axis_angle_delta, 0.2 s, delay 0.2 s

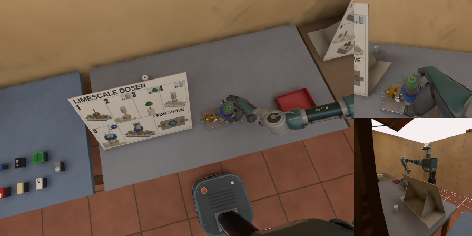R 508 -12 72, 7 55 -83, 99 -14 0, 73, tips 15 3 124, 23 91 126, 7 91 125, -10 40 66, -22 39 59. Base. Camera 324 248 832, 27 -5 -96, -24 -97 -1

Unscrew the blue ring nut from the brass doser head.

position: -0.1 0.0 0.0; rotation: -0.01 0.01 -1.00 17.5; gripper: 7.3; thumb: 0.0 0.0 0.0; index: 0.0 0.1 0.0; middle: 0.0 0.0 0.0; ring: 0.0 0.1 -0.1; little: 0.0 0.0 0.0
base: 0.0 0.0 0.0
